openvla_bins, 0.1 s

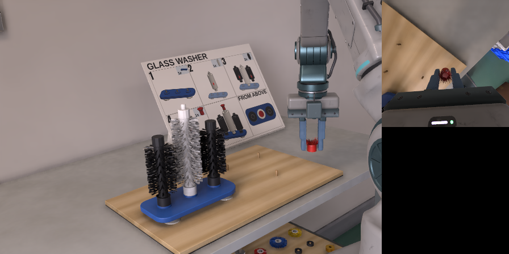R 286 42 1019, 7 95 30, 98 -2 -18, 27. Camera 434, -7 -95 -29

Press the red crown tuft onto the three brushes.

127 119 124 128 128 128 0
